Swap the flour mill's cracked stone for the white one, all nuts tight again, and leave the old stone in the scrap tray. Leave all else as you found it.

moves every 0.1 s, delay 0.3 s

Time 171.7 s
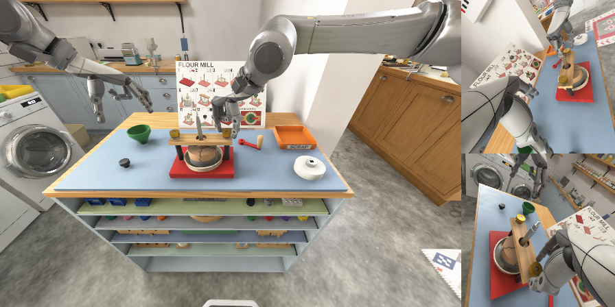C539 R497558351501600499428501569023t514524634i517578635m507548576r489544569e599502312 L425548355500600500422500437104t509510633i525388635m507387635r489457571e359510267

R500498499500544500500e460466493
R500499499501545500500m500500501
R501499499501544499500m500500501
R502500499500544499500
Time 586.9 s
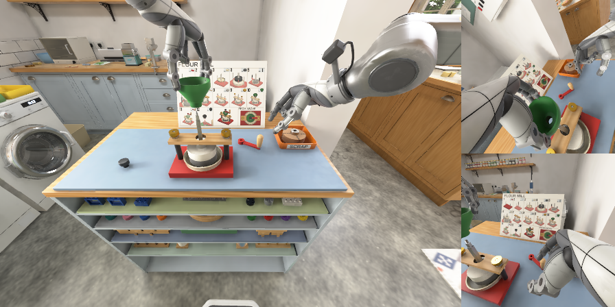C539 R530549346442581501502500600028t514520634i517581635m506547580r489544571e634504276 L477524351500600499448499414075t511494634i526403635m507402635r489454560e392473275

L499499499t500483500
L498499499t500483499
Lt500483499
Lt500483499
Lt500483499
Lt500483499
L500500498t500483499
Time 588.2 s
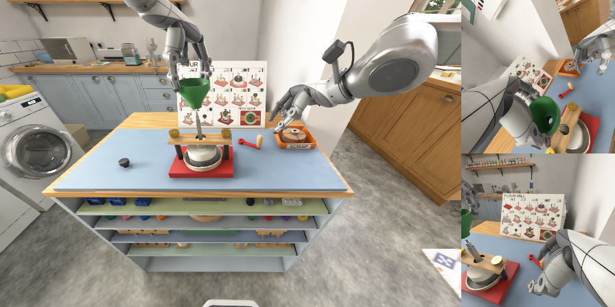C539 R530549346442581501502500600028t514520634i517581635m506547580r489544571e634504276 L477525351499600499448499414075t511494634i526403635m507403635r489454560e392473275

L499505498t500483499
L499505499t500483499
L499505499t500483499
L500505499t500483499
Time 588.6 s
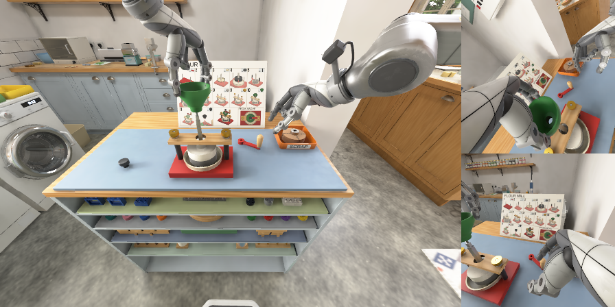C539 R530549346442581501502500600028t514520634i517581635m506547580r489544571e634504276 L477528350499600499448499414075t511494634i526403635m507402635r489454560e391473275

L500505499t500483500
L500505498t500483500
L499505498t500483499
L499504499t500483499
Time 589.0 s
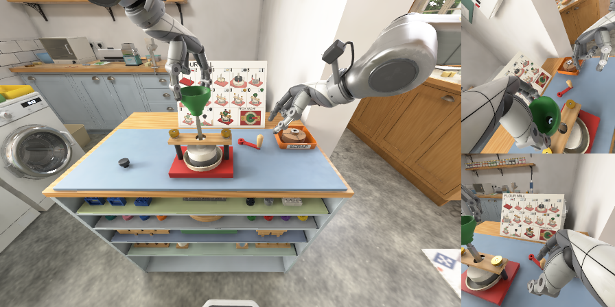C539 R530549346442581501502500600028t514520634i517581635m506547580r489544571e634504276 L477530350500600499448499414075t511494634i526403635m507403635r489454560e391474276

L499504499t500483499
L500505499t500483499
L500506499t500483499
L500506499t500483499
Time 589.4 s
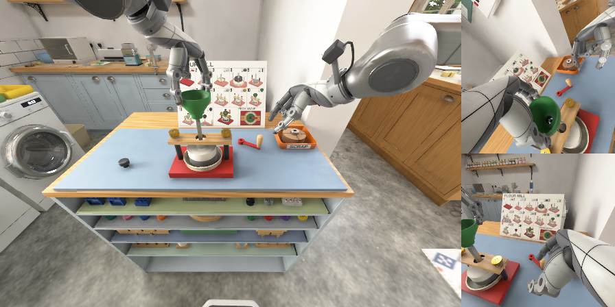C539 R530549346442581501502500600028t514520634i517581635m506547580r489544571e634504276 L477533350499600499448499414075t511494634i526403635m507403635r489454560e391474276

L499506499t500483499e502499501
L499505499t500483500
L500505498t500483500
L500505498t500483499
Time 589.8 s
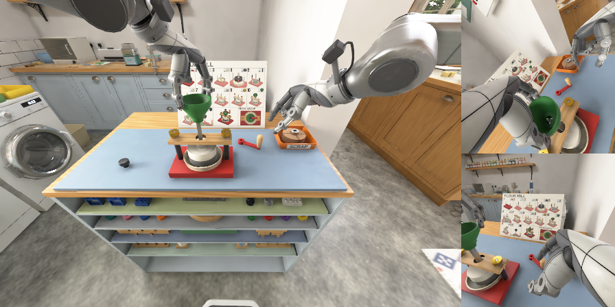C539 R530549346442581501502500600028t514520634i517581635m506547580r489544571e634504276 L477536350499600499448499414075t511494634i526403635m507403635r489454560e391475277

L500505498t500483499
L499505499t500483499
L499505499t500483499
L499505499t500483499
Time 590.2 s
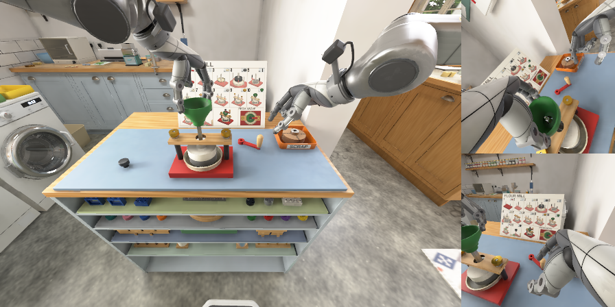C539 R530549346442581501502500600028t514520634i517581635m506547580r489544571e634504276 L477538350499600499448499414075t511494634i526403635m507403635r489454560e391475277

L500505499t500483499
L500505499t500483499
L500505499t500483500i499509501
L499505499t500483500
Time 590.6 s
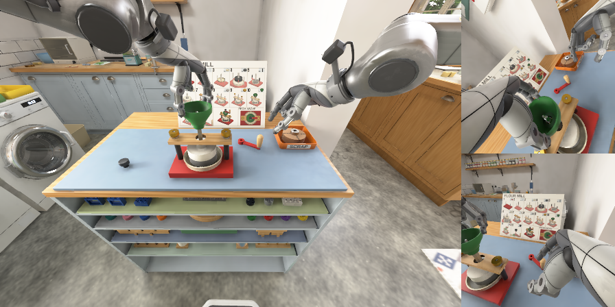C539 R530549346442581501502500600028t514520634i517581635m506547580r489544571e634504276 L477541350500600499448499414075t511494634i526403635m507403635r489454560e391475278

L499505498t500483499
L499505498t500483499
L500505499t500483499
L500505499t500483499
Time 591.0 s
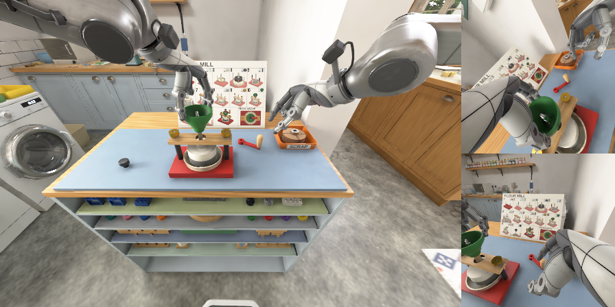C539 R530549346442581501502500600028t514520634i517581635m506547580r489544571e634504276 L477543350499600499448499414075t511494634i526403636m507403635r489454560e391476279

L500505499t500483499
L499505499t500483499
L499505499t500483500
L499505499t500483500
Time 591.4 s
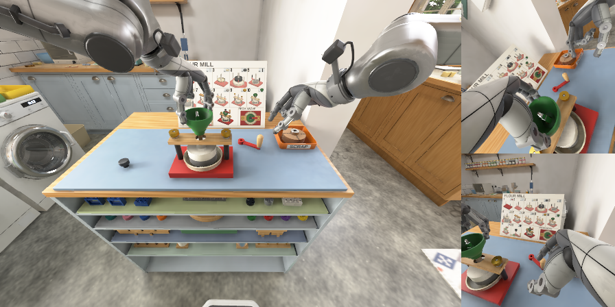C539 R530549346442581501502500600028t514520634i517581635m506547580r489544571e634504276 L477546350500600499448499414075t511494634i526403636m507403635r489454560e391477280

L500505499t500483500e503499502
L500505499t500483499
L500505498t500483499
L500506498t500483499
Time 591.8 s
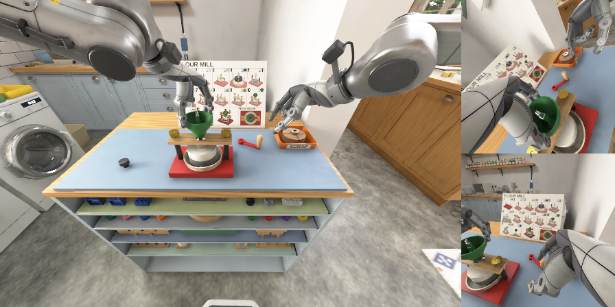C539 R530549346442581501502500600028t514520634i517581635m506547580r489544571e634504276 L477548350500600499448499414075t511494634i526403636m507403635r489454560e391477280

L499505499t500483499
L499505500t500483499
L499505499t500483499
L500504499t500483500
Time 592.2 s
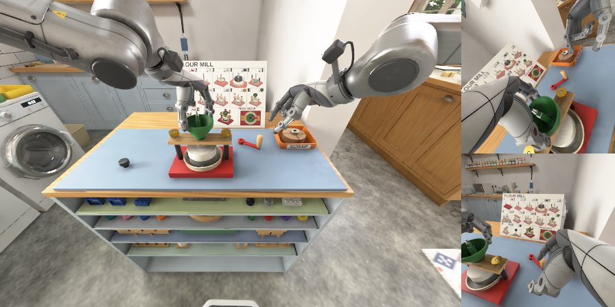C539 R530549346442581501502500600028t514520634i517581635m506547580r489544571e634504276 L477551350499600499448499414075t511494634i526403636m507403635r489454560e391477281

L500502499t500483500
Lt500483500
L500499499t501482499
Lt501482499
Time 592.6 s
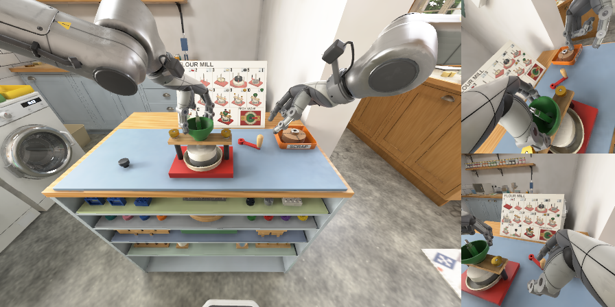C539 R530549346442581501502500600028t514520634i517581635m506547580r489544571e634504276 L477552351500600499448499414075t511494634i526403636m507403635r489454560e391478282

Lt501483499
Lt501483500
Lt501483500
Lt501483500
Lt501482499
L499500499t501482499
Lt501483499
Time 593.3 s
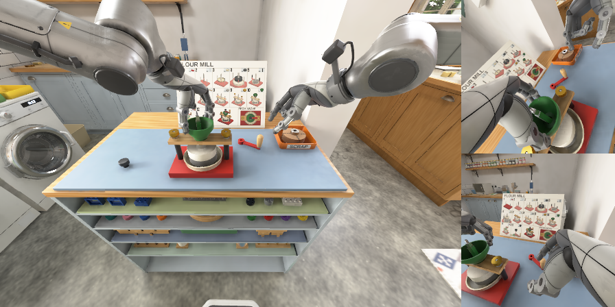C539 R530549346442581501502500600028t514520634i517581635m506547580r489544571e634504276 L477552351500600499448499414075t511494634i526403636m507403635r489454560e391478282

Lt501483500
L499501498t501483500
L499502498t501483500
Lt501483500
L499499499500500500500t501483499
Lt501483499
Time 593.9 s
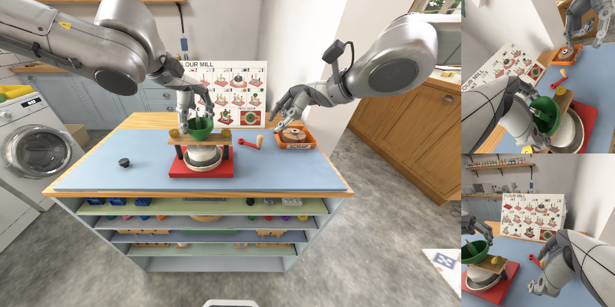C539 R530549346442581501502500600028t514520634i517581635m506547580r489544571e634504276 L477552351500600499448499414075t511494634i526403636m507403635r489454560e390478282

Lt501483499
Lt501483500
Lt501483500
Lt501483500
Lt501487500i499506500m500506500
Lt500496500i500502500m500502500
Lt500501500i500499500m500499500
hold
Lt500501500i500499500m500499500
Li500499500m500499500
Lt500503500i500497500m500497500
Lt499507500i500493500m500494500r500501503
Lt498510500i499494501m500491500r500502506
Lt499509500i500492500m500492500r500503507
Lr500501506
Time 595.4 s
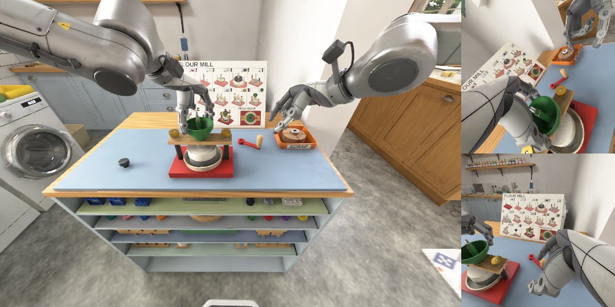C539 R530549346442581501502500600028t514520634i517581635m506547580r489544571e634504276 L477552351500600499448499414083t511498634i526399636m507399635r489454560e390478282

Li500499500r500500505
hold
Lr500500502
hold
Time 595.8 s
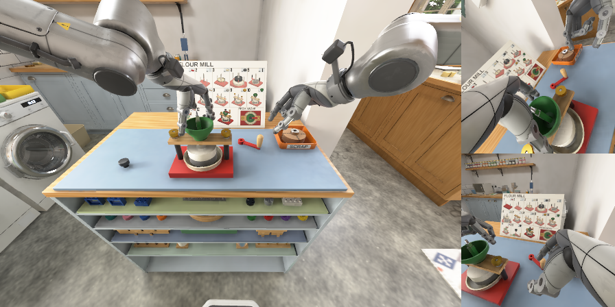C539 R530549346442581501502500600028t514520634i517581635m506547580r489544571e634504276 L477552351500600499448499414101t509508634i526391636m507390635r489456568e390478282

hold
Ri500502501m500500501
Rt499493501i501509502m500501512
Rt497483501i501519501m499511534 Li500499500
Rt496475499i505524499m498541549
Rt497477498i505518499m498563540
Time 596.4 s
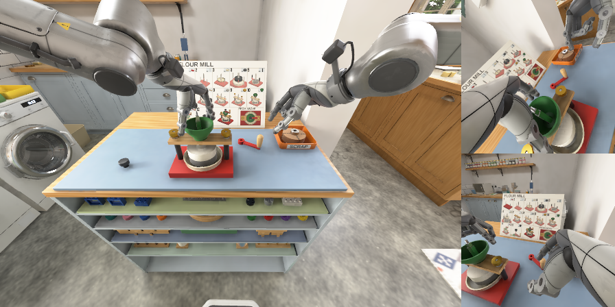C539 R530549346442581501502500600031t513518635i517585636m506547583r489544571e634504276 L477552351500600499448499414102t509508634i526391636m507390635r489456571e390478282

Ri507512498m501545520
Rm502527503
Rm502510499
hold
